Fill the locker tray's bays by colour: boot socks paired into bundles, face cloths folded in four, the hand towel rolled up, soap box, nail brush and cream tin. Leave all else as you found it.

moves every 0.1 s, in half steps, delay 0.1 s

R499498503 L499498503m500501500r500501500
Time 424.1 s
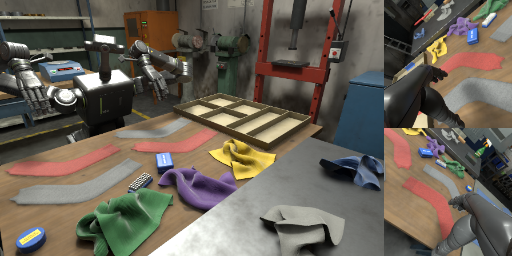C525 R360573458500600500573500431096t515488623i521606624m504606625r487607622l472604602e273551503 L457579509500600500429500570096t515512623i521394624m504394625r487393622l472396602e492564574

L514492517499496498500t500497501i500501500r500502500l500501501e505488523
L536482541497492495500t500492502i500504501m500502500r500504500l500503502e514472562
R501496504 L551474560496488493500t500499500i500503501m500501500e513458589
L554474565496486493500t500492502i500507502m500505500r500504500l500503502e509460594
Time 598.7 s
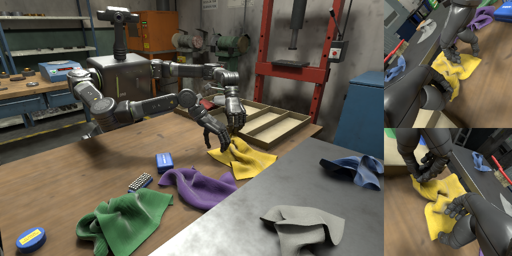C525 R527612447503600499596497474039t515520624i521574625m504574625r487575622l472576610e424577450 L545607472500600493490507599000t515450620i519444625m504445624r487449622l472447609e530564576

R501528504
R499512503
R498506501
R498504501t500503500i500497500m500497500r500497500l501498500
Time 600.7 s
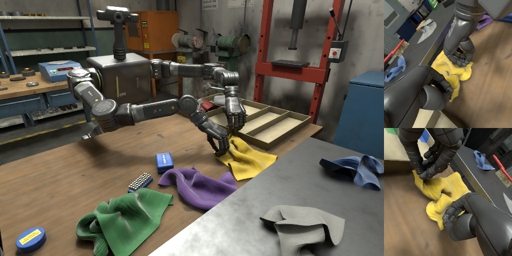C525 R529617447505600499596495474000t517547620i521558624m504561625r487558622l472559610e424580451 L545607472500600493490507599000t515450620i519444625m504445624r487449622l472447609e530564576

Rt502517492i499487495
hold
Rm501491497l500499500
Ri500486494m501490496r500498499
Rt502517491
Rt502518491l500499500
Ri499487495
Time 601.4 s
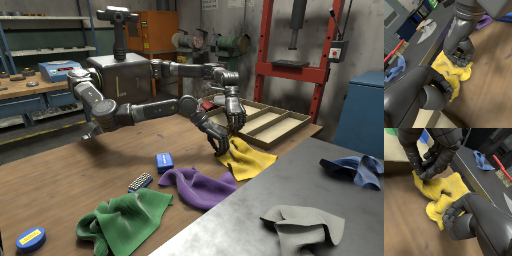C525 R529617447505600500596495474000t517547620i521556624m503560625r487555622l472556610e424580451 L545607472500600493490507599000t515450620i519444625m504445624r487449622l472447609e530564576

hold
Rm501490496r500498500
Ri499487495
R496492501l500499500 L495494503
R492482503t502519491m501489496 L493490504
R488472503i498486495 L492486505
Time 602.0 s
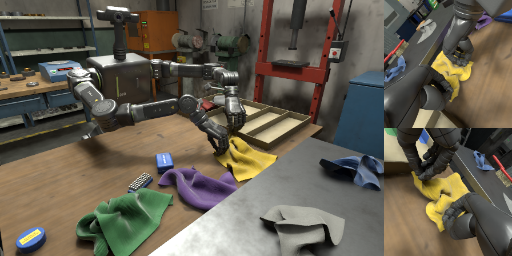C525 R529616447505600500596495474000t517549620i522555624m503559626r487553622l472555610e424579450 L544607472500600493490507599000t515450620i519444625m504445624r487449622l472447609e530564576

R484466501i498486494r500499500 L489484505
R480466499499496498500t502517491i499484493m501490495r500498500l500499500 L487484506497500499500
R476468499498492497500l500498500 L488484508e502490511
R471470500499490496500 L488484508497502499500
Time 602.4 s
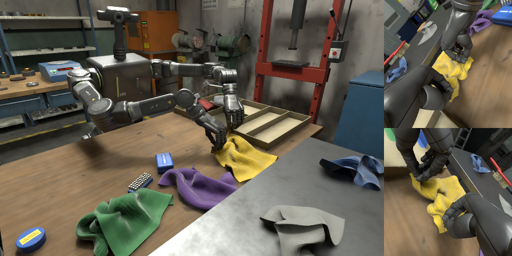C525 R526611447506600499597494474000t516550620i521556625m503558626r487552622l472554610e422578448 L543604473500600493490507599000t515450620i519444625m504445624r487449622l472447609e530563577

R468472502499490496500 L488482508497502499500
R467472500499488496500 L488482508497502499500
R467470500499488496500i496485494 L491482508497502499500
R468470499501488497500 L489482509496502501500
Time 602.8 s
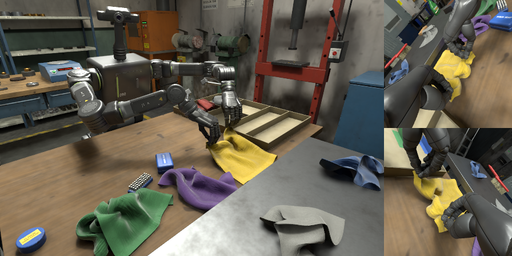C525 R520604447510600499598490483000t517551620i524555625m503558626r487551622l472553610e415578444 L541601474501600490491510599000t515449620i519444625m504445624r487449622l472447609e531561580

R468470499501488497500 L488482510
R467470497501490497500t502517491i499483493 L488482510496502498500
R466470499499490496500e470490484 L489484509496502498500
R466470499499488496500 L489484509
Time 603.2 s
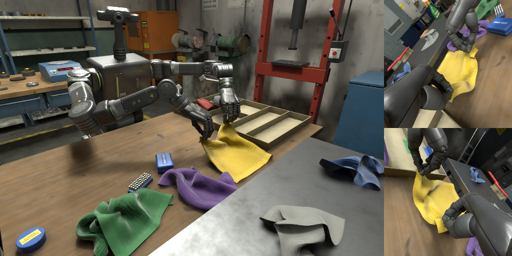C525 R513599447512599500599488491000t517551620i522556626m503557626r487551622l472553610e409577440 L539598476501599487493513599000t515449620i519444625m504445624r487449622l472447609e531561583

R468470499499488496500r500499500 L488484508497500499500
R480482499 L492490505
hold
R498498501 L498498501
